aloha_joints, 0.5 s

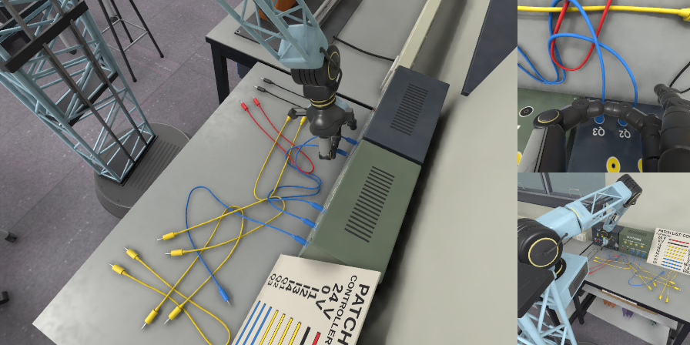R joints 24 81 36 85 -110 28 -7, 871 15 55, 41 -1 -91, 2 100 0, 0, tips 0 -11 159, 30 94 177, 0 7 161, -30 94 177. Torso joints 858. Camera 811 -469 712, -15 44 -89, 93 37 3
[0.414, 1.420, 0.635, 1.491, -1.928, 0.493, -0.119, 0.00, 0.000, -0.011, 0.159, 0.030, 0.094, 0.177, 0.000, 0.007, 0.161, -0.030, 0.094, 0.177, 0.858]

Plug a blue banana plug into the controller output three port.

[0.398, 1.428, 0.629, 1.444, -1.867, 0.479, -0.182, 0.00, 0.000, 0.005, 0.148, 0.030, 0.094, 0.177, 0.000, -0.017, 0.144, -0.030, 0.094, 0.177, 0.858]
